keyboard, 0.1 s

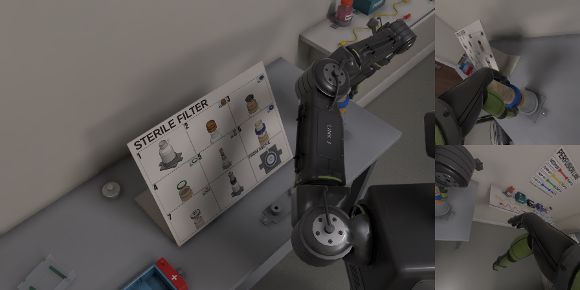R 625 680 879, -1 100 0, -29 0 96, 96, tips 15 -12 123, 21 106 124, 4 106 125, -13 107 122, -28 104 102. L 327 840 884, 0 100 0, 99 0 14, 57, tips 15 -8 124, 21 -80 125, 4 -80 125, -12 -77 121, -27 -86 110. Base. Camera 1792, 0 76 65, 100 0 0

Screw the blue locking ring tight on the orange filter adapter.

L> f1 e2 x17 thumb 0 -12 -1 index 0 6 0 middle 0 3 -1
